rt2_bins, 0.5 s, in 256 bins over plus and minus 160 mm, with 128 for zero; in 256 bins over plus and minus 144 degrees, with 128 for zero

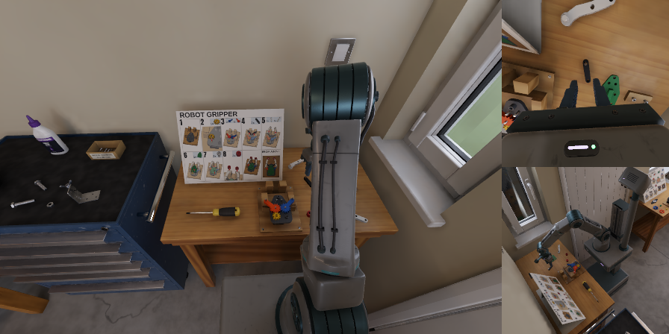R 535 -127 76, -1 1 -100, 32 -95 -1, 28. Base. Camera 4 146 683, 68 -3 -73, -5 -100 0

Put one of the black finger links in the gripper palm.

0 131 126 114 128 128 130 191 128 128 128
